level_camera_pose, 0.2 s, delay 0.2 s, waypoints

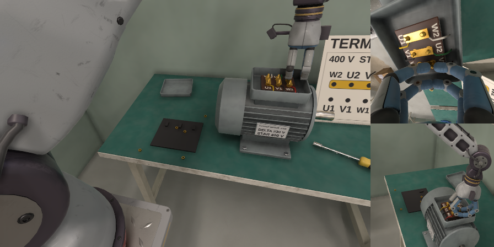R 295 307 495, 4 98 -20, 45 16 88, 5, tips 18 -10 131, 18 11 131, -18 6 130, -18 -6 130. Base. Camera 535, -5 68 73, 100 7 0
R574577374504598480545516588005t500500500i500500500m500500500r500500500 B500500500

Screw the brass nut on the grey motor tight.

R573577373498598479569517570000t500504497i500494498m500497498r500503498 B499500500
